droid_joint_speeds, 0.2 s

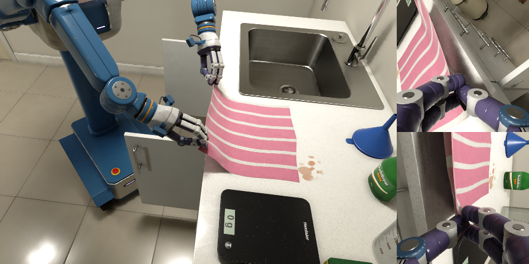R joints 125 -14 71 95 -32 -108, 775 23 989, 59 59 -54, 38 39 84, 0, tips 0 -4 146, 12 7 148, -12 7 147. L joints 156 22 122 114 -12 -129, 598 211 990, 65 -35 -68, -75 -11 -66, 0, tips 0 2 146, 12 -5 147, -12 -8 147. Torso joints 671. Camera 1103 -272 1526, -50 43 -75, 62 78 4

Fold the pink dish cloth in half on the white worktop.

[0.13, -0.01, 0.08, -0.05, -0.02, 0.08, 1.00, 0.000, 0.006, -0.007, 0.000, -0.006, -0.006, 0.000, -0.012, -0.006, 0.14, 0.01, -0.02, -0.90, 0.08, 0.93, 1.00, 0.000, -0.006, -0.001, 0.000, 0.006, -0.005, 0.000, 0.005, -0.001, 0.000]
